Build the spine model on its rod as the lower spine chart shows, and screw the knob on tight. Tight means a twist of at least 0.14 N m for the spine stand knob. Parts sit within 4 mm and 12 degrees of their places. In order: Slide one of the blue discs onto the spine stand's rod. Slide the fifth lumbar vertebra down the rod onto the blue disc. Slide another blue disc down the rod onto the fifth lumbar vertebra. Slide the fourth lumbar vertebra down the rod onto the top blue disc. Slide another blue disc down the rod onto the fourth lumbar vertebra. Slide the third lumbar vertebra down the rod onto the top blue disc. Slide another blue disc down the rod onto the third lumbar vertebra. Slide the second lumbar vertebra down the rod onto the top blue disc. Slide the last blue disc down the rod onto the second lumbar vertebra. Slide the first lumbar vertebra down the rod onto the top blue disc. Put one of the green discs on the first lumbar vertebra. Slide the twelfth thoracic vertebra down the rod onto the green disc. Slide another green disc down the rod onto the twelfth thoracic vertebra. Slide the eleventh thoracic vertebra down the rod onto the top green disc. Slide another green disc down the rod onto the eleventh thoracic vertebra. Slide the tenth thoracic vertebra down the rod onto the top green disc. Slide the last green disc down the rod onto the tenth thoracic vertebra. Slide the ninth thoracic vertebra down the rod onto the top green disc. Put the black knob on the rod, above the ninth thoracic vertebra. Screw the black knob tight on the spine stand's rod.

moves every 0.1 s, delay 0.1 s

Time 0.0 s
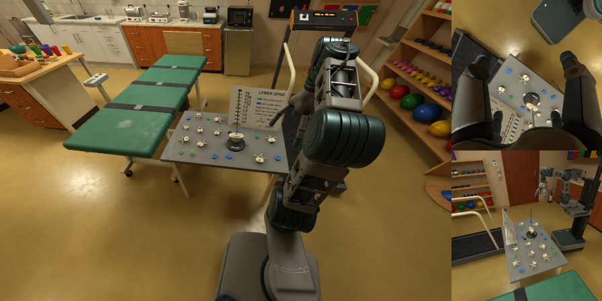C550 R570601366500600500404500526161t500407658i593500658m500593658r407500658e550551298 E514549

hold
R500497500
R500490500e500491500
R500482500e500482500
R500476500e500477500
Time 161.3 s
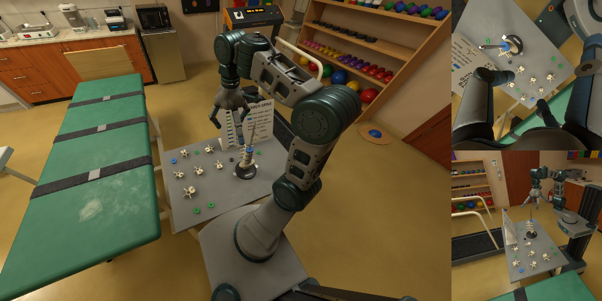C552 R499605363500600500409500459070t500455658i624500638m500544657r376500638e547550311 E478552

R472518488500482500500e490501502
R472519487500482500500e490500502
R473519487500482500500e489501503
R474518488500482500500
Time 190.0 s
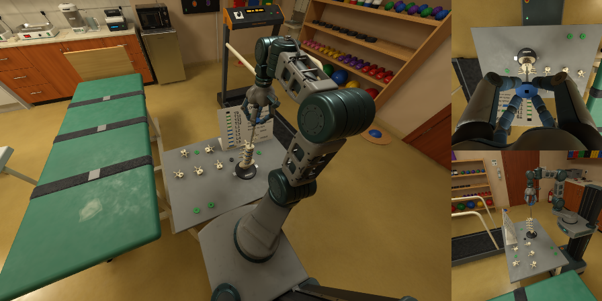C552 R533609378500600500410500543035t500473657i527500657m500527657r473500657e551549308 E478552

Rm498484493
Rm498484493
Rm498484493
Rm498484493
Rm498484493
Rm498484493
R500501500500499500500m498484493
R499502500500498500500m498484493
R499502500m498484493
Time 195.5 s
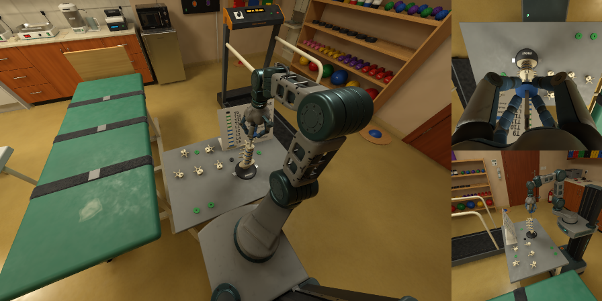C552 R533631378500600500409500541035t500473657i527500657m500527657r473500657e552550310 E478552

R500504500i487499495m497485494r516499493
Ri487499495m497485494r516499493
Ri487499495m497485494r516499493
Ri487499495m497485494r516499493
Ri487499495m497485494r516499493
Ri492499497m497485494r511499496
Rt500499501i502499501m498496499r501499501
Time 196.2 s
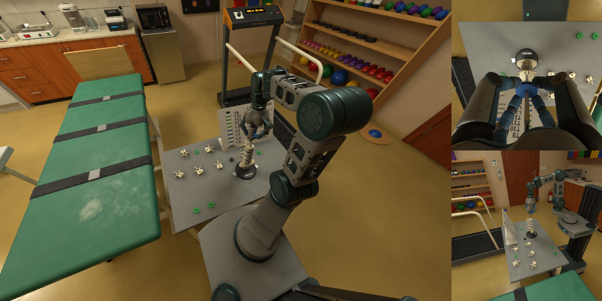C552 R533632378500600500409500541035t500473657i527500657m500527657r473500657e552550310 E478552

Rt500480506i534499507m499519506r469499507
Rt500457506i578500494m499546505r426500496
Rt500446501i586500482m500556502r417500485
Rt500456496i564500477m500546497r440500481
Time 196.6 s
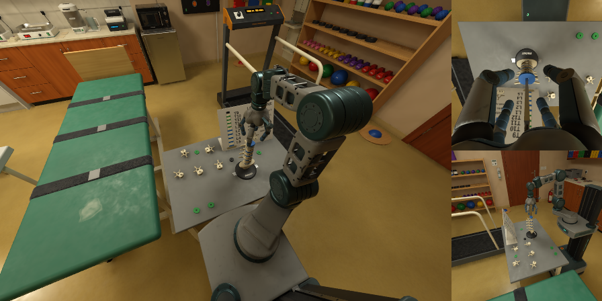C552 R533632378500600500409500541111t500434664i590500658m500564664r413500660e552550310 E478552

Rt500473494m500530494r471500485
Ri514500489r485500490
Rt500495498m500507497r491500493
R500499500t500504499m500497499r491500493
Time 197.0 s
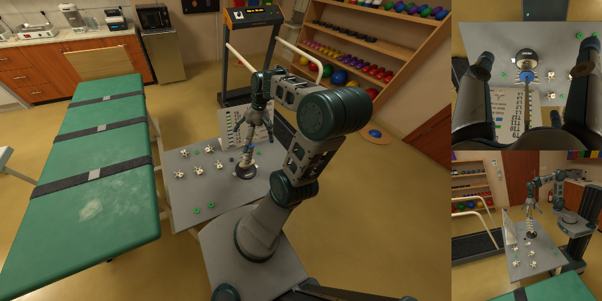C552 R533632378500600500409500541161t500407658i623500639m500593658r382500643e552550310 E478552

R500495500t500511499m500489499
R500488500t500511500m500489500
R499477501t500511499m500490499
R499466501t500511500m500489500
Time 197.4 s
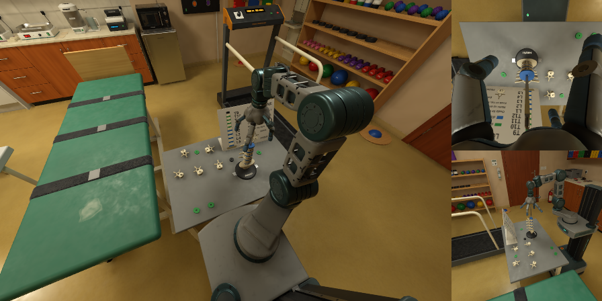C552 R533625378500600500409500541139t500422658i624500638m500580658r376500638e552550309 E478552

R498457501t500511500m500489500
R497451501500501500500t500512500m500489500
R492449504500503500500t500512500m500489500
R485453507499505500500t500511500m500489500
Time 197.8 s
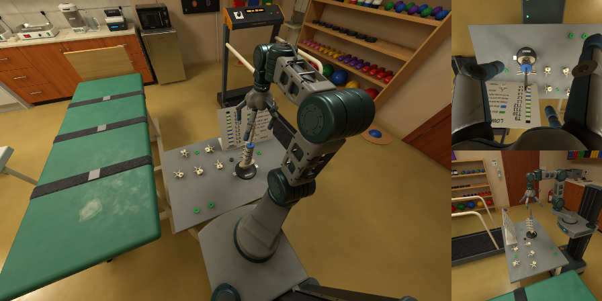C552 R531608379500600501409499542115t500435658i624500638m500568658r376500638e550549309 E478552

R471466512499506500500t500512500m500489500
R457480516499507500500t500512500m500489500
R451494518500507499500t500512500m500489500
R448504518500506499500t500506500m500488500e475504529
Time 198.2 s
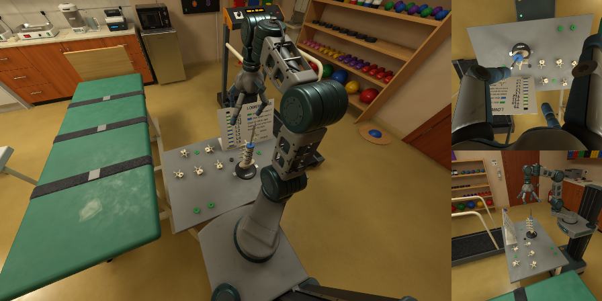C552 R516598385500600500414500551087t500449658i624500638m500556658r376500638e541550319 E478552

R449513515500506500500t500505500m500489500
R451520513500507501500t500503499m500497499
R452526512500507501500t500509498i498500502m500492498r502500502
R454528512500506500500t500502499i500500499m500496499r501500500
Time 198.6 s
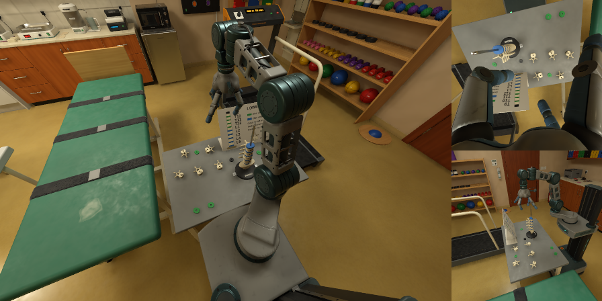C552 R495605391500600499419500559072t500456657i624500638m500547657r376500638e530552329 E478552

R458532512501506500500t500504500i498500501m500490499r502500502
R461535512501507500500t500497501i501500499m500501501r499500499e475506515
R464539511501507501500e476508516
R466541512501506501500m500504501e477510517
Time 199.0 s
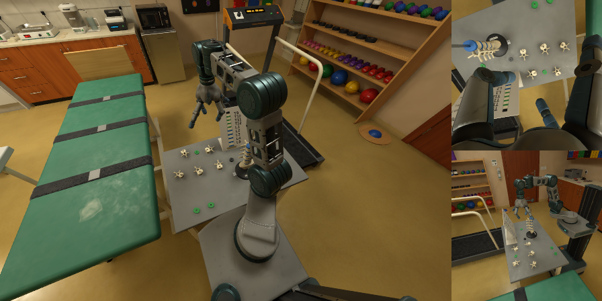C552 R479620396501600500426501567068t500456657i624500638m500543657r377500639e519555337 E478552

R470543513500506501500
R472544514500506501500
R476546514501506501500
R479547513501507500500
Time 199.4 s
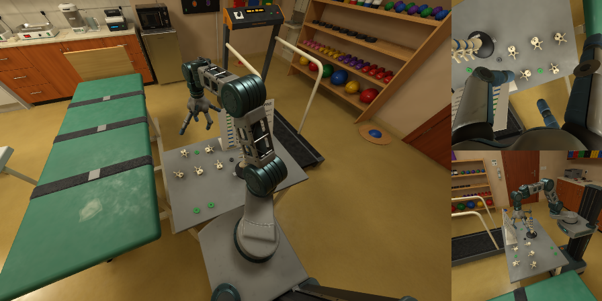C552 R466641402500600499433501574070t500455657i624500638m500544658r376500638e509561345 E478552

R483549512501507500500
R485551511501506501500
R490552511501506501500
R493552510501507501500
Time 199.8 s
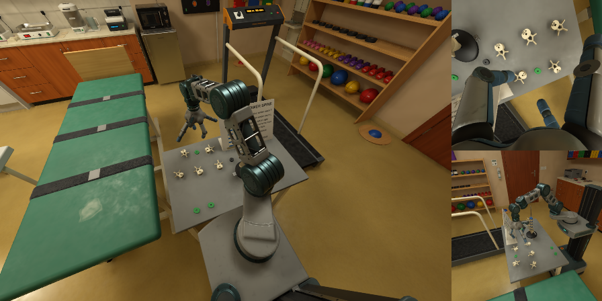C552 R460659406501600500439501579070t500455657i624500638m500544658r376500638e501569353 E478552

R496553511501507501500
R498553511500506500500
R500553510500505500500
R501553508501504501500
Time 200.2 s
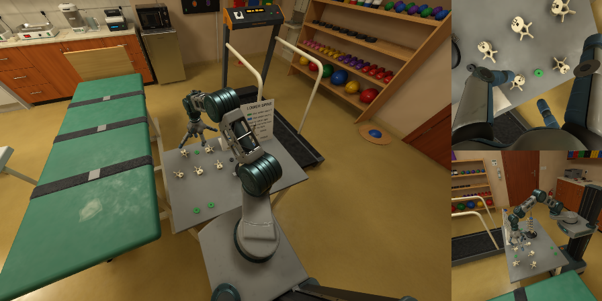C552 R459681411501600499446501584070t500455657i624500638m500544658r376500638e495580360 E478552

R502546506
R503537504e498523509
R502524502
R503514502
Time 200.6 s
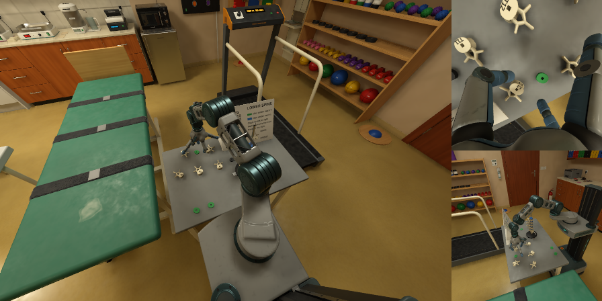C552 R459697412500600500448500585070t500455657i624500638m500544658r376500638e493589364 E478552

hold
hold
R500500500
hold
hold
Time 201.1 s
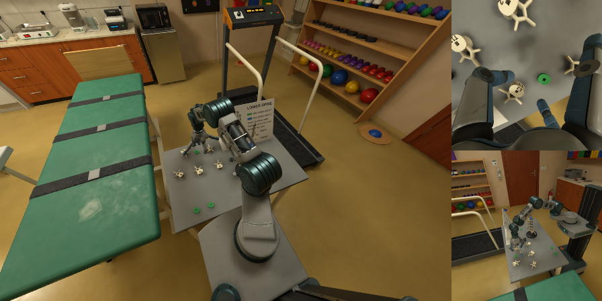C552 R460698413500600500448500585070t500455657i624500638m500544658r376500638e493590365 E478552

R503501501
R506503503500499500500
R510508506500497500500
R512512508500496500500
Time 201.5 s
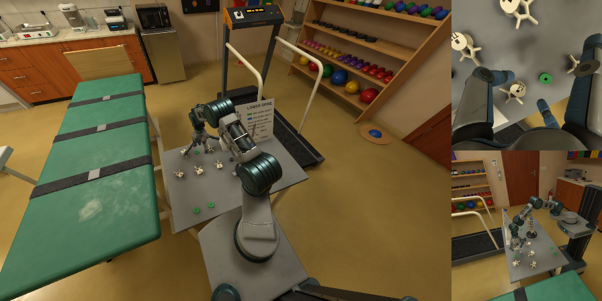C552 R462700414500600500446500584070t500455657i624500638m500544658r376500638e494591366 E478552

R513516509500496500500
R512518509500496500500
R509518507
R506517504
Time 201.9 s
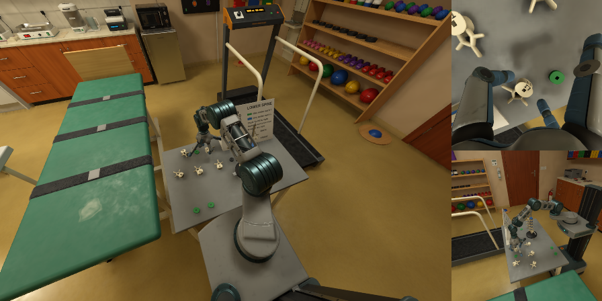C552 R467707417500600500442500581070t500455657i624500638m500544658r376500638e496597369 E478552

R503513501
R501508501
R500503500
hold
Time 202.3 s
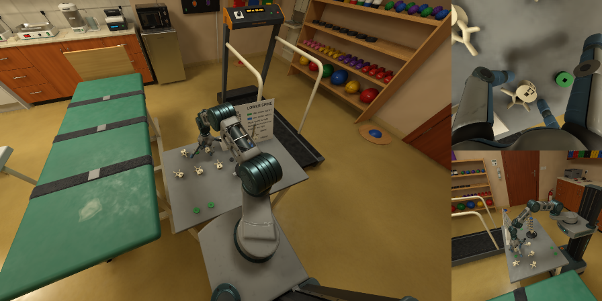C552 R468711418500600500442500582070t500455657i624500638m500544658r376500638e496599370 E478552

hold
Rt500504500m500495500
hold
Rt500504500m500495500
Rt500504500m500495500
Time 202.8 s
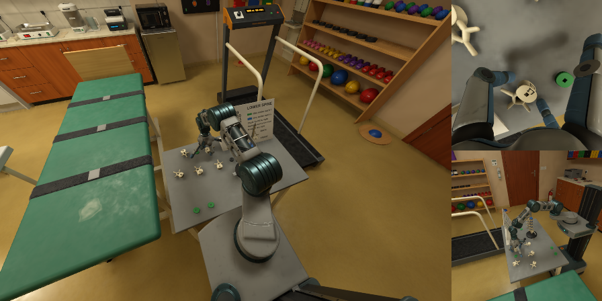C552 R468711418500600500442500582063t500459657i624500638m500540658r376500638e496599370 E478552

Rt500504500m500495500
Rt500504500m500495500
Rt500504500m500495500
Rt500504500m500495500
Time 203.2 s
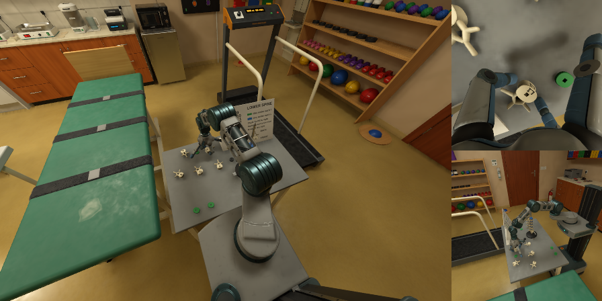C552 R468711418500600500442500582053t500464657i624500638m500535657r376500638e496599370 E478552

Rt500504500m500495500
Rt500504500m500495500
Rt500504500m500495500
Rt500504500m500495500
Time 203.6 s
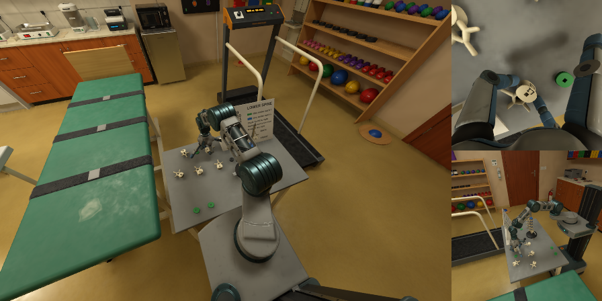C552 R468711418500600500442500582042t500468657i624500638m500529658r376500638e496599370 E478552

Rt500502500m500499500
Rt500503498i498500502m500493497r501500501
Rt500508497i494500505m500486494r504500503
Rt500511495i493500506m500481491r507500506
Ri493500506r507500506
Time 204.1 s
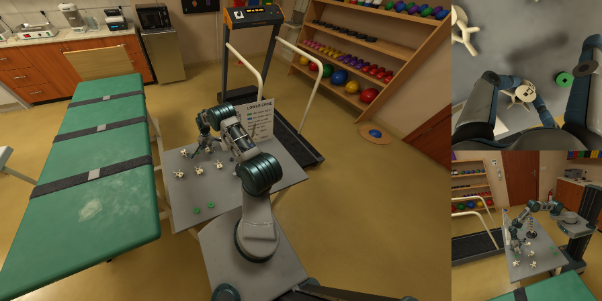C552 R468711418500600500442500582037t500470657i620500642m500527657r380500641e496599370 E478552

Rt500511496i493500505r507500505
Ri493500505r507500505
Ri493500505r507500505
Ri493500505r507500505
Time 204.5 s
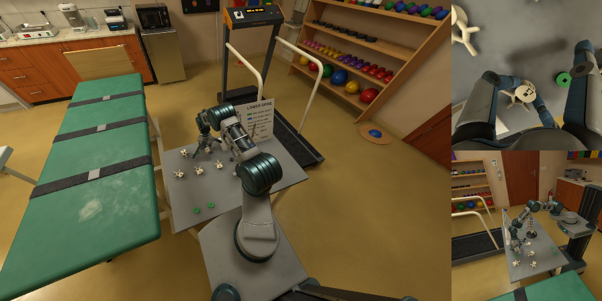C552 R468711418500600500442500582037t500471657i612500648m500526657r388500648e496599370 E478552

Ri493500505r507500505
Ri493500504r507500504
hold
hold
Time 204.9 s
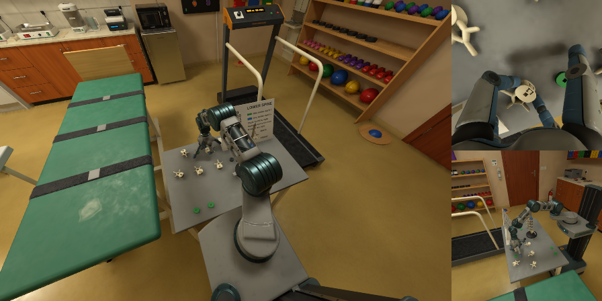C552 R468711418500600500442500582037t500471657i605500653m500526657r395500652e496599370 E478552

R500495500i497500501r504500502
R499489499i496500502r505500502
R495480497
R490472493i496500502r504500502
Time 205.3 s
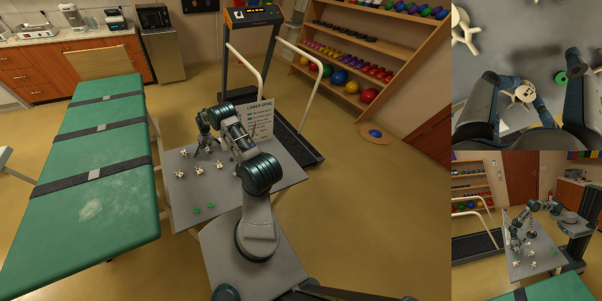C552 R467706417500600500442500582037t500471657i600500655m500526657r401500655e496596369 E478552

R485464489
R482457486
R483453486
R486451488
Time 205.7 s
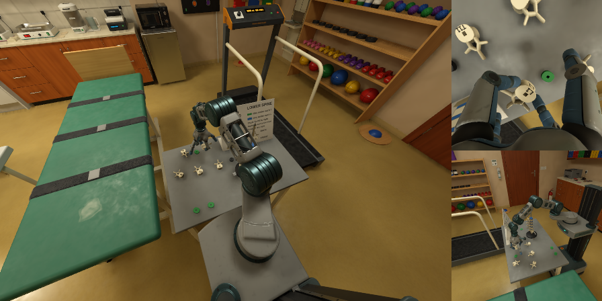C552 R461692413500600500442499582037t500471657i598500656m500526657r403500656e495584363 E478552

R491451490499497500500
R495450491499492500500e509478485
R498449491500488499500e511479485
R501448492500486499500e511479485
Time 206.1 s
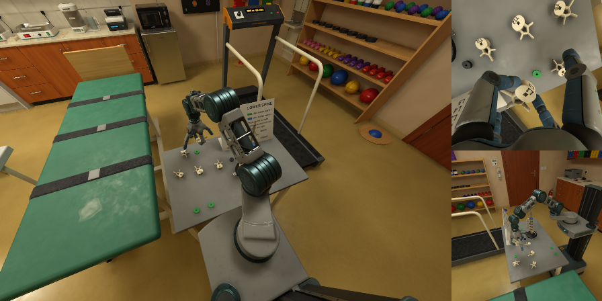C552 R458671409500600500436499577037t500471657i598500656m500526657r403500656e498574356 E478552

R504448492499484500500
R506450492499484500500
R509449492500484500500
R510449491500484499500
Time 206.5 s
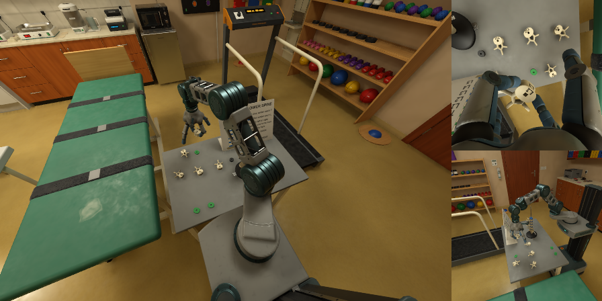C552 R460648405499600501419499559037t500471657i598500656m500526657r403500656e504566349 E478552

R512450490499484499500
R514452490499484500500
R519453489499484500500
R524455488500484499500
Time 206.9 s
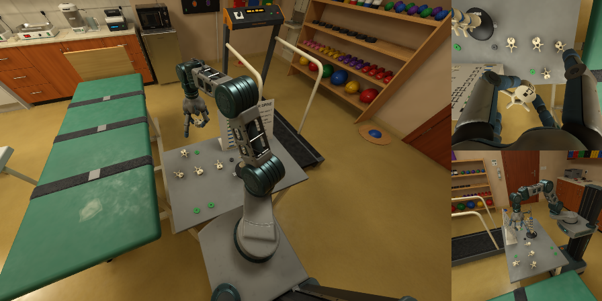C552 R465630401499600500409499541037t500471657i597500656m500526657r403500656e510559343 E478552

R528459486500484499500
R532463485499484500500
R536466485499485500500
R538468485499485499500
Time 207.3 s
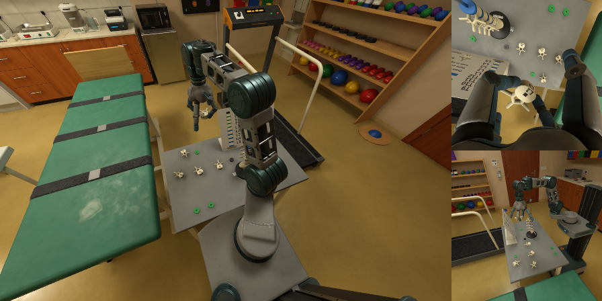C552 R477613395499600501402499519037t500471657i597500656m500526657r403500656e520554335 E478552

R540471482499484499500
R542475481499484500500e530494479
R545478481500484500500e531496479
R547480483500484500500e529496478
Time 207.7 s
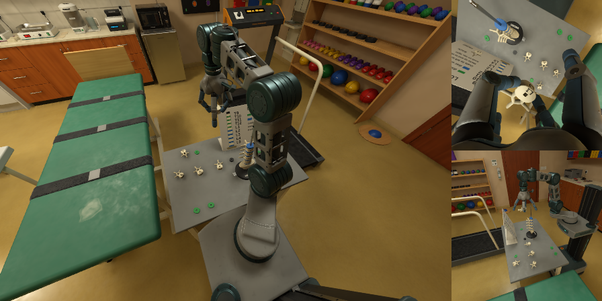C552 R493601387500600500400500496037t500471657i597500656m500526657r403500656e532551325 E478552

R547484484499484499500e527496478
R548487485499485499500
R551492489500487500500
R551499491500490500500
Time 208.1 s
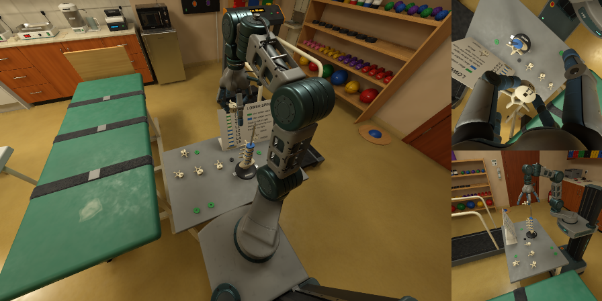C552 R514594380500600500404500473037t500471657i597500656m500526657r403500656e543550315 E478552

R546512494499494499500
R539523496
R525528498
R512526498
